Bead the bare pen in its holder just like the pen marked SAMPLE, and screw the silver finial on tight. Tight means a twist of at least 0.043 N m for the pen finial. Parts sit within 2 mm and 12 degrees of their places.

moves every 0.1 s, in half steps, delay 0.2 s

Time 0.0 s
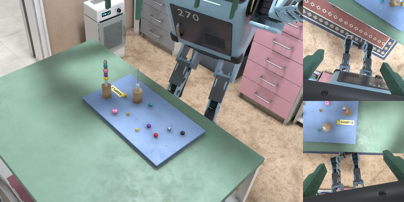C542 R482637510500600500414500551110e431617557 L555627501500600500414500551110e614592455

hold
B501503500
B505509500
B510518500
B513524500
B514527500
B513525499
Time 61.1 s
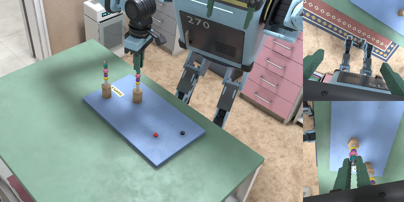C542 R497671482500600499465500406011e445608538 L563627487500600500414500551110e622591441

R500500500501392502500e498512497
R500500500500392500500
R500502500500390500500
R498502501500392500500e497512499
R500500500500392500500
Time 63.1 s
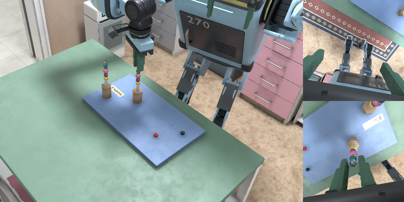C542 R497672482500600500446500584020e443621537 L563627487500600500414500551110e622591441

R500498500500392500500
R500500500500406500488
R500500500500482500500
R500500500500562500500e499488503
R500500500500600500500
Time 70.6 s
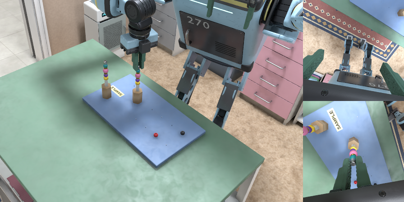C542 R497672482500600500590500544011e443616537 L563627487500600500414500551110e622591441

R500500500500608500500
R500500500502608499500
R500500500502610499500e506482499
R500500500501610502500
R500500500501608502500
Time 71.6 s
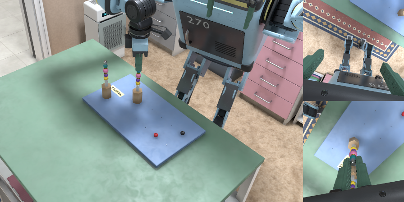C542 R497672482500600500499500400011e444609538 L563627487500600500414500551110e622591441

hold
hold
hold
R500500500500456500509
R500500500500414500500e499506498
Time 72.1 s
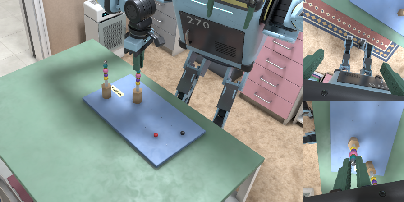C542 R497672482500600500453500412011e445608538 L563627487500600500414500551110e622591441

R500500500500398500500
R500500500498396501500
R498500501500398500500
R500500500500398500500e497510499
R500500500500398500500
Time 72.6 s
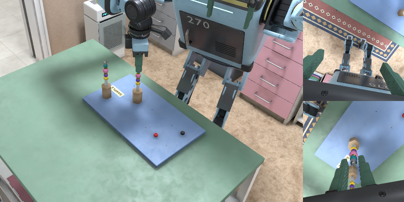C542 R497672482500600500521500402020e444610538 L563627487500600500414500551110e622591441

R500500500500396500500
R500500500500396500500
R500500500500398500500e497506502
R500500500499398498500
R500500500500396500500
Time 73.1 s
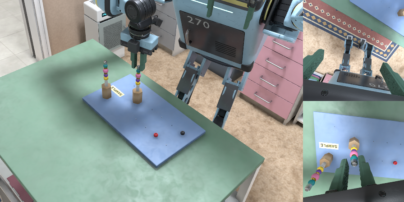C542 R497672482500600500593500462020e443614537 L563627487500600500414500551110e622591441

R500500500500398500500
R500500500500398500500
R500500500500396500500e497506502
R500500500500398500500
R500500500500396500500
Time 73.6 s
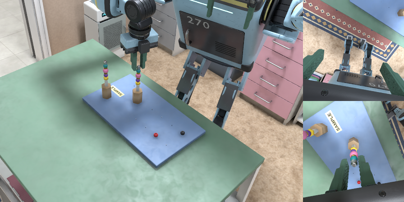C542 R497672482500600500584500555020e443617537 L563627487500600500414500551110e622591441

R502502499500396500500
R502500499499398498500e498506501
R501500502500398500500
R499500503500398500500
R500502500500396500500
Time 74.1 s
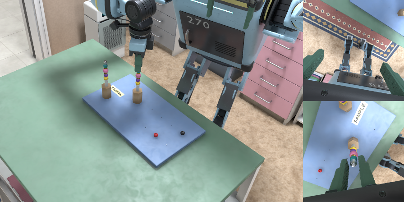C542 R497672481500600500502500600020e443620537 L563627487500600500414500551110e622591441

R499500498500396500500e498504501
R500500500500398500500
R502500499500398500500
R500502500500398500500
R499500498500396500500
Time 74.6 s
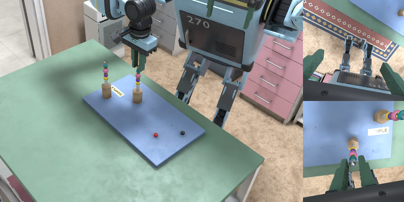C542 R497672482500600500419500558020e442622537 L563627487500600500414500551110e622591441

R500500500500404500500e498502501
R500500500500440500500
R500500500
hold
R500500500500500500500
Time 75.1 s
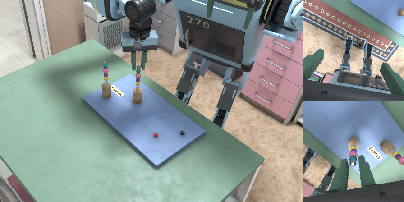C542 R497672482500600500402500478020e442624536 L563627487500600500414500551110e622591441

hold
R500500500
R500500500500508500488
R500500500500542500500
R500500500500578500500
R500500500500596500500
R500498500500600500500e499488503
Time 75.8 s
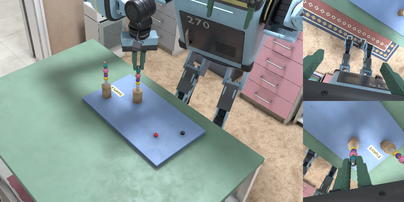C542 R497672482500600500401500490012e442624536 L563627487500600500414500551110e622591441

R500498500500602500500
R498500501500600500500
R498500501500600500500e501490502
R500500500500600500500
R500500500500600500500
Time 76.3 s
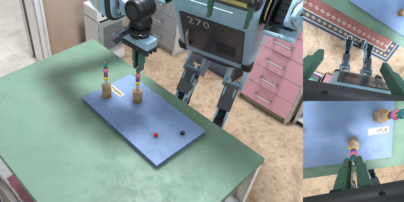C542 R497672482500600500432500574011e442622537 L563627487500600500414500551110e622591441

R500500500500600500500e499490503
R498500501500600500500
R498500501502600499500
R500500500502600499500e503488498
R500500500501600502500
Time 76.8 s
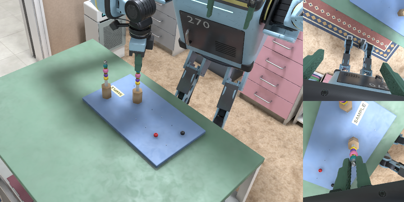C542 R497672482500600499520500598011e443619537 L563627487500600500414500551110e622591441

R500500500501600502500
R500500500500600500500
R498500501500600500500e502484503
R498500501500600500500
R500500500500600500500
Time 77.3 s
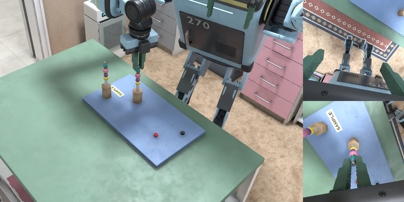C542 R497672482500600500591500541011e443617537 L563627487500600500414500551110e622592441

R500500500500596500500
R500500500500574500500
R500500500500552500500
R500500500501542502500
R500500500501538502500e501488502
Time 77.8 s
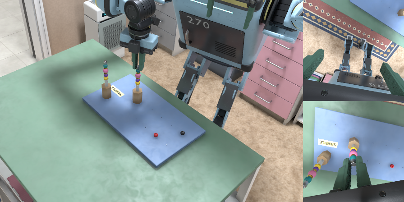C542 R497672482501600500591499458011e443614538 L563627487500600500414500551110e622591441

R500500500500538500500
R500500500500538500500
R500498500500538500500
R500498500500538500500
R500498500500528500500
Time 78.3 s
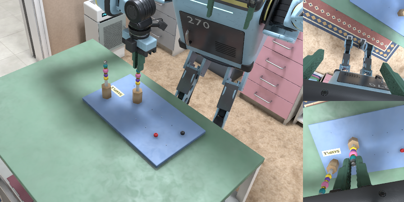C542 R497672482500600500569500427011e444612538 L563627487500600500414500551110e622591441

R500498500500518500500
R500500500500496500500
hold
hold
hold
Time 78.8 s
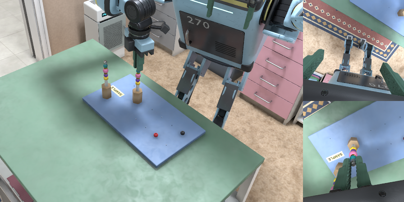C542 R497672482500600500554500416011e444612538 L563627487500600500414500551110e622591441

hold
R500500500500500500515
hold
hold
hold
R500492500500500500511
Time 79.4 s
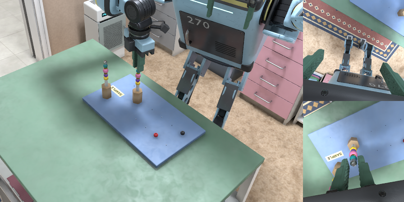C542 R497672482500600500555500417025e444612538 L563627487500600500414500551110e622591441

R503472501
R504446500500500500515
R502422499
R500414500500500500509
R500428500
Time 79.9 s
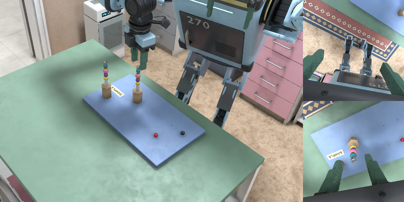C542 R497666482500600500555500417051e444610538 L563627487500600500414500551110e622591441

R498450501
R498474501
hold
hold
hold
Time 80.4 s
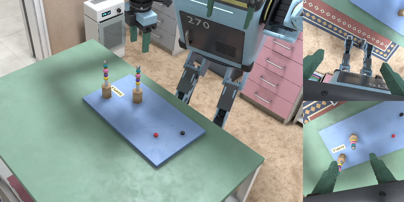C542 R497649482500600500555500417060e446603539 L563627487500600500414500551110e622591441

hold
hold
hold
hold
hold
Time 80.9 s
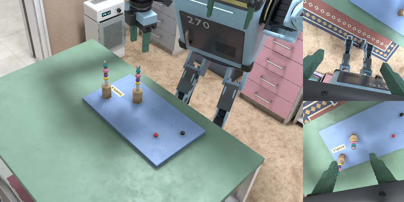C542 R497649482500600500555500417060e446603539 L563627487500600500414500551110e622591441

hold
hold
hold
hold
hold
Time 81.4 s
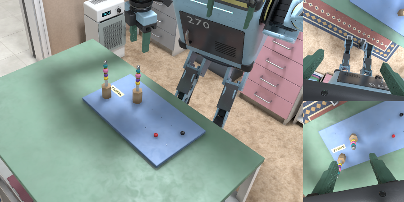C542 R497649482500600500555500417060e446603539 L563627487500600500414500551110e622591441

done
